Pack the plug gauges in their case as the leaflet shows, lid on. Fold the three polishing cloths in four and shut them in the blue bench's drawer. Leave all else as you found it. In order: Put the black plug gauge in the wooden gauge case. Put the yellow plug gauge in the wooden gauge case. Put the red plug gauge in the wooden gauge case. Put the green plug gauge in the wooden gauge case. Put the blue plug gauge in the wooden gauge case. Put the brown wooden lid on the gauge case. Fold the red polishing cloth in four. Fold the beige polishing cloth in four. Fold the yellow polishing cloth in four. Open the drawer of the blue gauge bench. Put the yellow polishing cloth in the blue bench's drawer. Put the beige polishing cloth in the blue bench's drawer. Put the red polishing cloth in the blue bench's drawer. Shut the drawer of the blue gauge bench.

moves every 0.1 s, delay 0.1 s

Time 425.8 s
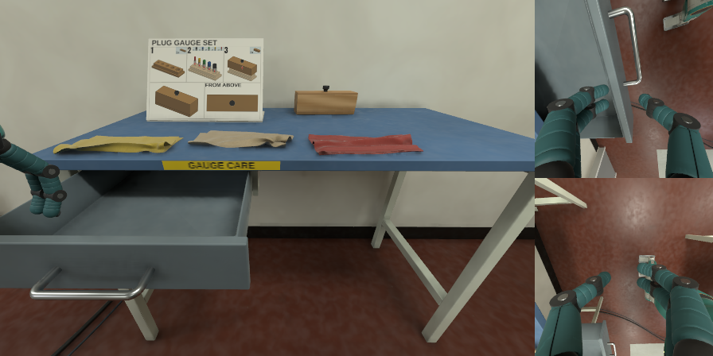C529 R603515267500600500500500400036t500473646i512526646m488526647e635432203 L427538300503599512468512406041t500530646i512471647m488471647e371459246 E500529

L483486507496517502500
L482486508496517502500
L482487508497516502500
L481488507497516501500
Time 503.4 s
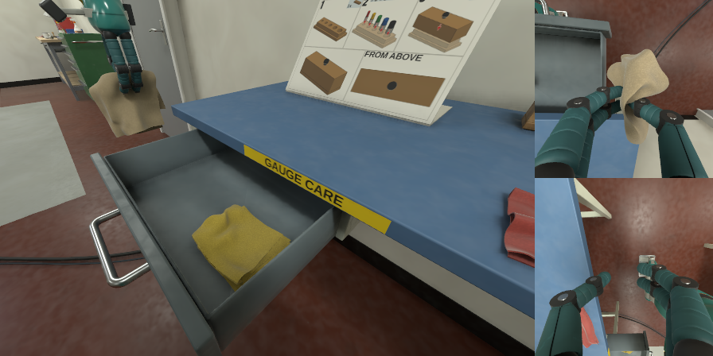C535 R602512184500600500428500430036t500473646i512526646m488526647e578429117 L432527366493599507430490571001t500511645i512493645m488494646e396434310 E546536

L507529494508501508500
L513522488509501509500
L518515482510500509500
L521512479510500508500
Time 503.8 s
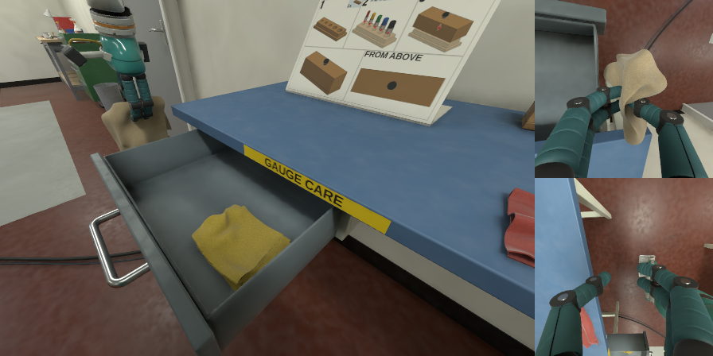C535 R602512184500600500428500430036t500473646i512526646m488526647e578428117 L436538362481596519433473569000t500511645i512493645m488494646e398439316 E546536

L523513479509500507500
L523517480507500506500
L522521480506500505500
L521523480504500503500
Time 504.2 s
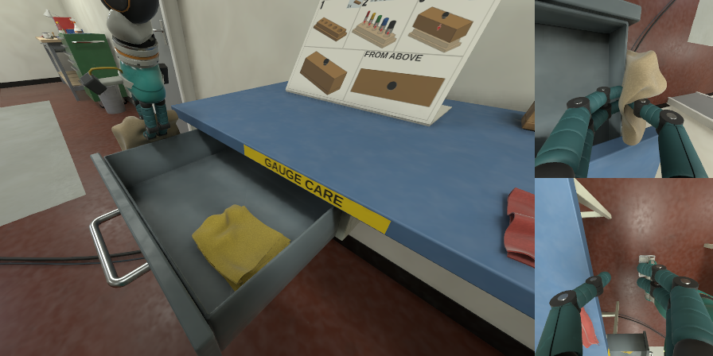C535 R602512184500600500428500430036t500473646i512526646m488526647e578429117 L445545353471591530436458565000t500511645i512493645m488494646e404449324 E546536

L520524481502500502500
L520524482502500501500
L520522482
L520518483e520526510
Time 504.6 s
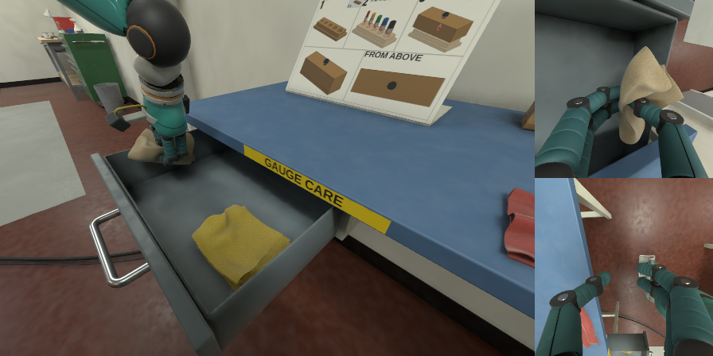C535 R602512184500600500428500430036t500473646i512526646m488526647e578429117 L454555344468589533437454563000t500511645i512493645m488494646e411463330 E546536

L520514484e520521509
L517509487
L512506490
L507502495500501500500
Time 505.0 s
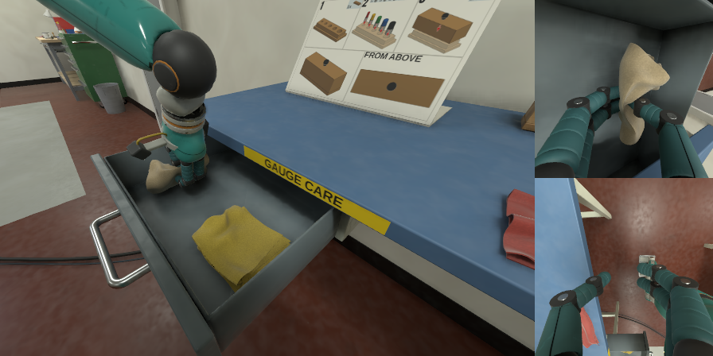C535 R602512184500600500428500430036t500473646i512526646m488526647e578429117 L461561338468589533437454563000t500511645i512493645m488494646e418471333 E546536

hold
L500500500500500500500
hold
hold
L503501497501500501500
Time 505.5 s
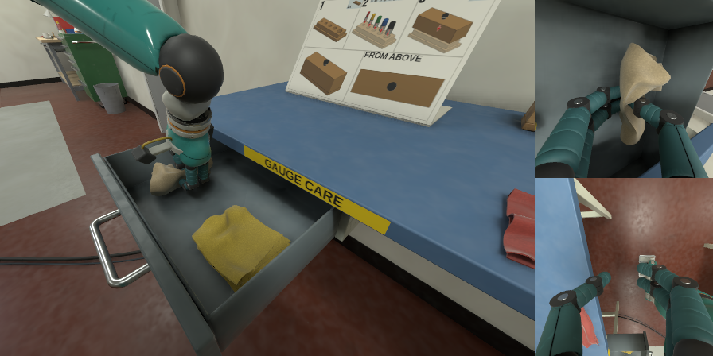C535 R602512184500600500428500430036t500473646i512526646m488526647e578429117 L463561337468589533438454563000t500511645i512493645m488494646e418472333 E546536

L506502495
L510503492501500501500
L513503490502500502500
L514504489503500503500
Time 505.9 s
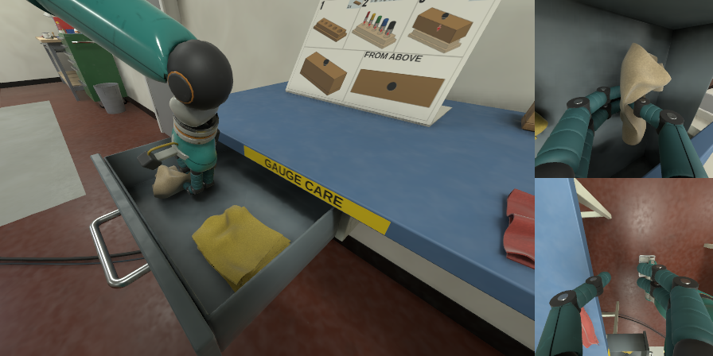C535 R602512184500600500428500430036t500473646i512526646m488526647e578429117 L467563334466588535439452562000t500511645i512493645m488494646e423477334 E546536

L514504490
L511503492502501502500
L508502494
hold
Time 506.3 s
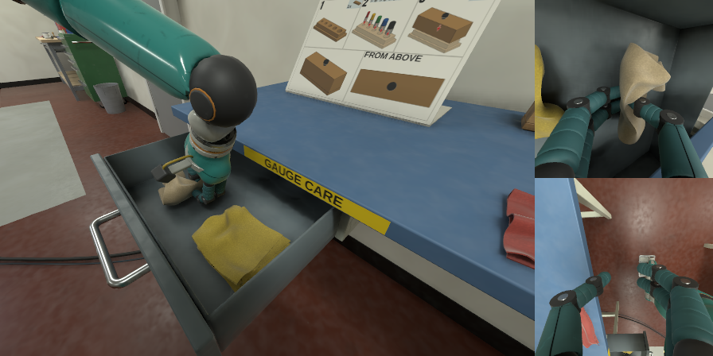C535 R602512184500600500428500430036t500473646i512526646m488526647e578429117 L471564330464585537441448561000t500511645i512493645m488494646e430483335 E546536

L501501499
L500500500
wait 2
Lt500480489i500512494m500514493
Lt500490494i500503497m500505496
Lt500506499i500490501m500490500
Lt500515501i500483502m500482501
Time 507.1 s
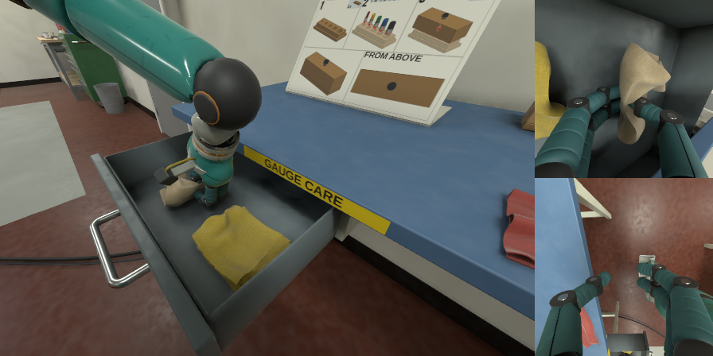C535 R602512184500600500428500430036t500473646i512526646m488526647e578429117 L472564330464585537441448562001t500511645i512492645m488493645e430483335 E546536

Lt500517501i500483502m500481501
Lt500512501i500489501m500488501
Lt500504500
Li500499500m500499500
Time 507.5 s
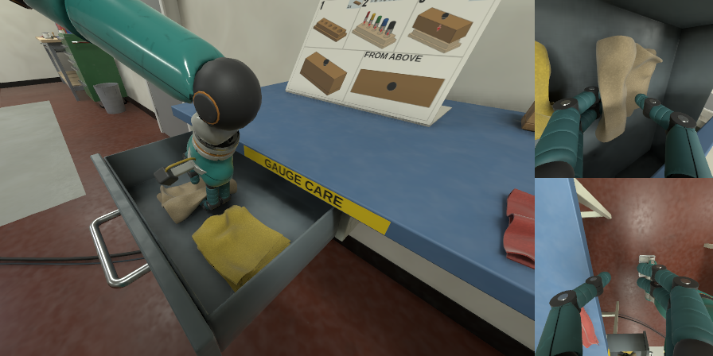C535 R602512184500600500428500430036t500473646i512526646m488526647e578429117 L472564330464585537441448561034t500526645i512475647m488475646e430483335 E546536

hold
L501501499499500499500
L502501498498499498500
L503501497497499497500
L503500497496500496500
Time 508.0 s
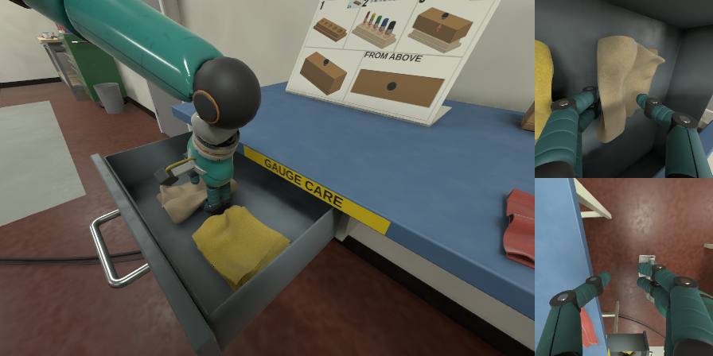C535 R602512184500600500428500430036t500473646i512526646m488526647e578429117 L472564329465587535439450562034t500526645i512475647m488475646e429483335 E546536

L503500496495500495500
L503501496495500495500
L503501496495500495500
L503500496494500495500
